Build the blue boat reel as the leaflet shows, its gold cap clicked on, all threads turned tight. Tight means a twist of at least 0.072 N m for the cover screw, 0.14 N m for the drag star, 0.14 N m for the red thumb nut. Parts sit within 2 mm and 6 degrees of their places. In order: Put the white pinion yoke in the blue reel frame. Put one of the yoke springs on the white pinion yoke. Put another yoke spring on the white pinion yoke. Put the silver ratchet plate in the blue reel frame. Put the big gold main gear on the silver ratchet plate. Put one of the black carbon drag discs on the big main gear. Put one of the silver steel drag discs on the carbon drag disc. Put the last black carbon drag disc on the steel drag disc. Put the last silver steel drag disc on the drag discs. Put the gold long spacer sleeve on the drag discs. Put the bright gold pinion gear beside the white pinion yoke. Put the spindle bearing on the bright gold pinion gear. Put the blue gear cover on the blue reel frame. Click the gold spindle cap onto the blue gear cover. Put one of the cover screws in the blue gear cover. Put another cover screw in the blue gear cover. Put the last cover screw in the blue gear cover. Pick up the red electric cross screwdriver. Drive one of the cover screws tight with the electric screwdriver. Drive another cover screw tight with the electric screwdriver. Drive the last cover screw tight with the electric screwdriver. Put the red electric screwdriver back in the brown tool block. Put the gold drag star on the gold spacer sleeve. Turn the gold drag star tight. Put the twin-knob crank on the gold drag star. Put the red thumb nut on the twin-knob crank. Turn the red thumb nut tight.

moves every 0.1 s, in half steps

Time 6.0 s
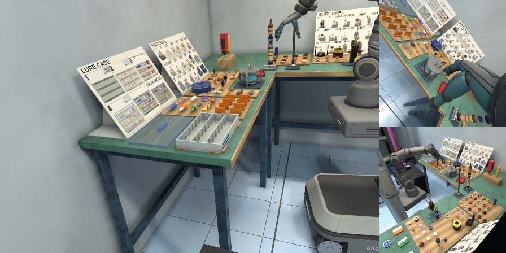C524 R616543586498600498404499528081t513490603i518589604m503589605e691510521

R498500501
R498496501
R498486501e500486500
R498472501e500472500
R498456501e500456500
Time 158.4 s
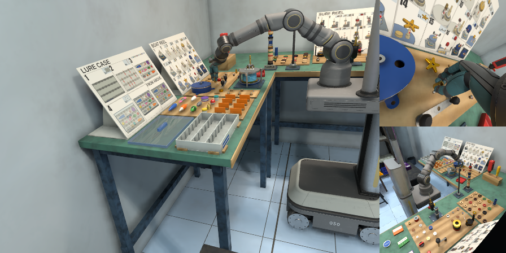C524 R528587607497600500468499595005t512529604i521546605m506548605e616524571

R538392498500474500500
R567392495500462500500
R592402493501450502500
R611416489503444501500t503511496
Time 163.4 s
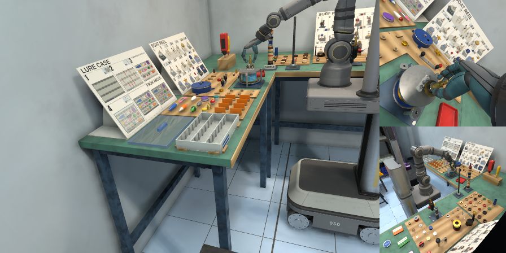C524 R573568601495600499411496545023t513522604i520557605m505557605e671497567

R499470503
R498444511t499497500i500502500m500503500
R492428542
R484438579i500502500
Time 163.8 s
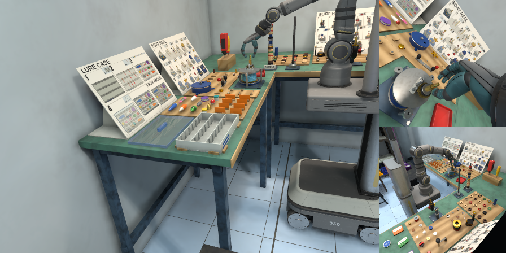C524 R572561604495600499411496545027t513520604i520559605m505559605e672497567

R475472609499500498500
R470508627
R471544631499500498500
R473566630501500497500
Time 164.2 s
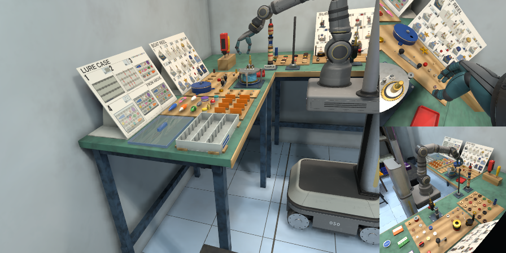C524 R568562622496600498411497545028t512519604i520559605m505560605e662498572

R474582625
R474590622
R475594619500500500500
R477592615500500500500
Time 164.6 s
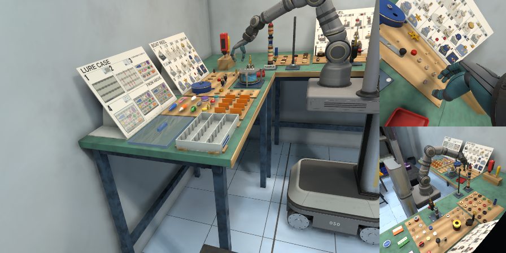C524 R564575641497600498410499544028t512519604i520559605m505560605e647503581

R481586593
R485574571500500500500
R492550542
hold
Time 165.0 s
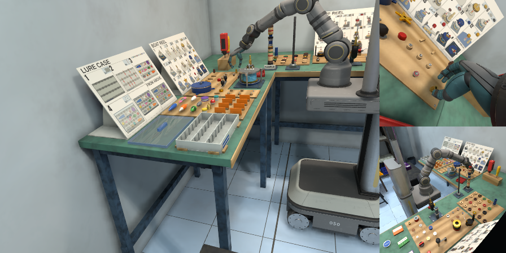C524 R562586652498600498410499544028t512519604i520559605m505560605e639510590

R498510508
hold
hold
hold
R501512502
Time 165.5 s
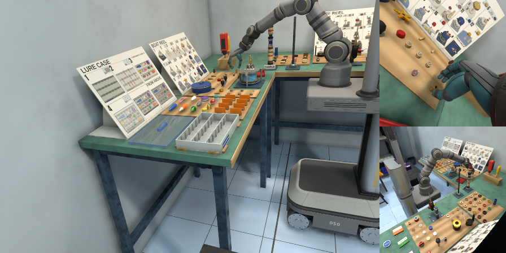C524 R562587652498600498410499544028t512519604i520559605m505560605e638510591

R502524503500502500500t500503500i500497500m500498500
R502526503t500506500i500495500m500496500
Ri500495500
Rt500505500i500494500m500496500
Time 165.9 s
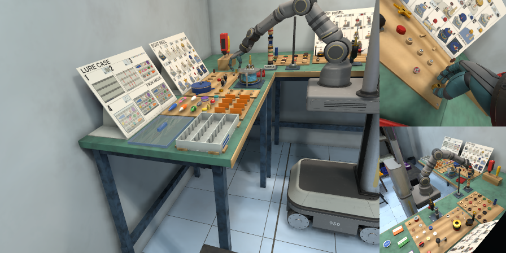C524 R562590653498600498411499545019t513524604i520555605m505556605e638511592

Rt500504500i500494500m500496500
Rt500504500i500494500m500496500
Rt500504500i500494500m500496500
Rt500504500i500494500m500496500
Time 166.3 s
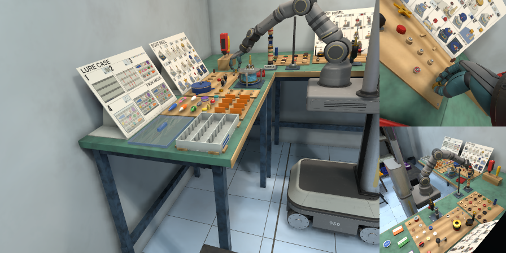C524 R562590653498600498411499545010t513528605i520548606m505552605e638511592

Ri500494500m500496500
Rt500499500i499499499m500496500
Rm500496500
Rm500496500
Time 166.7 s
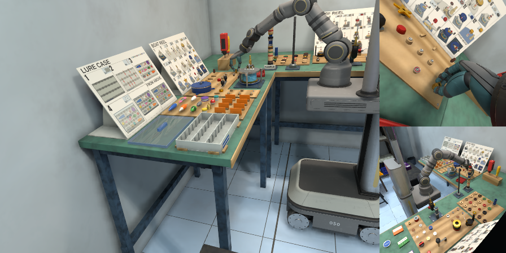C524 R562590653498600498411499545008t512526605i520547605m505547605e638511592

Rm500496500
Rm500495500
Rt501505499i500499500m500500499
Rt501509498i500497499m500499499
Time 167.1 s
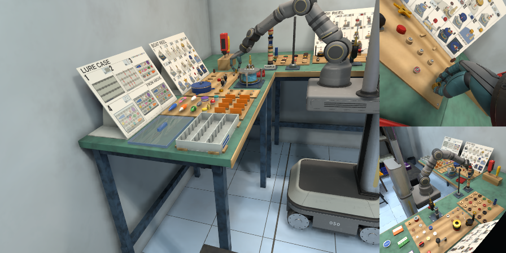C524 R562590653498600498411499545006t512527605i520548605m505544605e638511592

Rt501507498m500501499
hold
Ri499496499m500499500
Ri499495498m500499499
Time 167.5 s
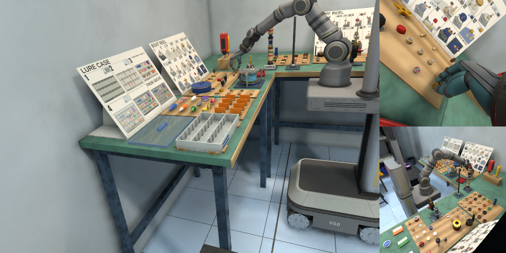C524 R562590653498600498411499545004t512530604i520548606m505544604e638511592

Rt501505499
Rt501506498i498494498m500499499
hold
Rt502507498
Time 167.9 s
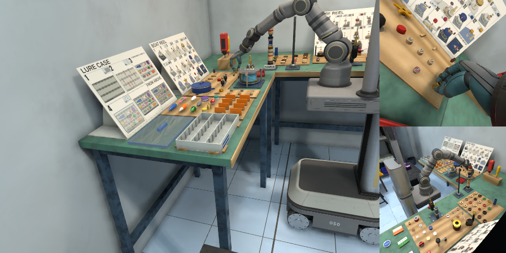C524 R562590653498600498411499545004t512530604i520548605m505544604e638511592

hold
hold
R501472487t502507498m500499500
R504446471i499493497
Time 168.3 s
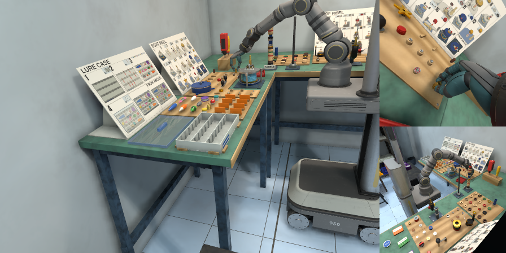C524 R562589652498600498411499545003t512530604i520548606m505544604e638511592

R510422437501500502500
R516412407501500504500t502508498
R519408386502500506500
R519406376502500506500t502509497m500498499
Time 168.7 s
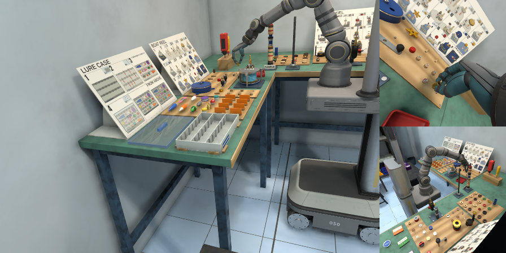C524 R564575638495600499411496545003t512530604i520547605m505543604e646504582

R518406374502500506500i498493497
R519406371502498506500t502509497
R520406373502498506500i498492497
R521408372502500506500
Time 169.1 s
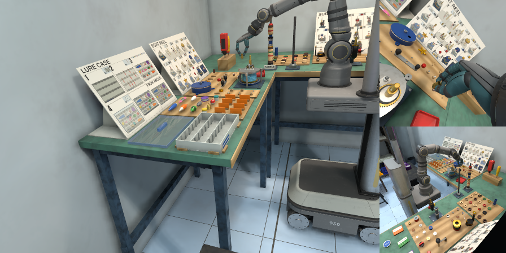C524 R567561618491600501411492544003t512530604i520548605m505543604e661498572

R520412370502500506500
R520426373503500505500
R516478392502500503500
R512532419
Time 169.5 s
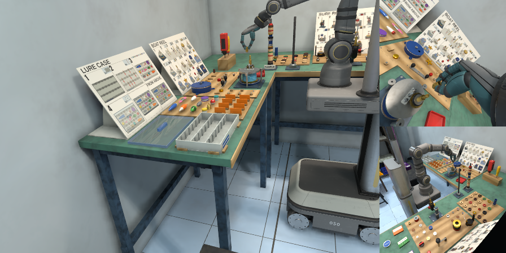C524 R570552599489599502411489544002t512530604i520548605m505543604e674498567

R506570452
R504576478
R502556492
hold
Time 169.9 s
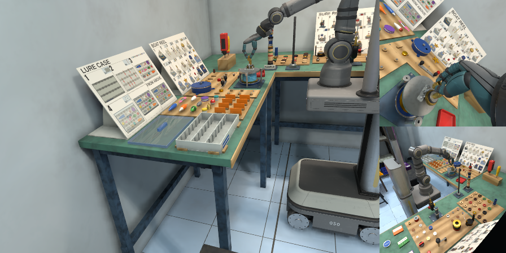C524 R570562595489599502411489545002t512530604i520548605m505543604e674498566

R500512500
hold
hold
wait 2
R499504503
